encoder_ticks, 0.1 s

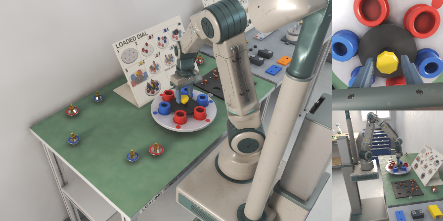R joints -37 14 -60 130 18 44 158, 394 -105 101, -1 0 -100, 23 97 0, 46. Torso joints 489. Base. Camera -212 710 885, 50 -58 -64, -76 -65 0
1626,2213,1363,3531,2251,2550,3846,46,489,0,0,2048

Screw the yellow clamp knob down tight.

1700,2192,1448,3527,2214,2548,3546,46,489,0,0,2048
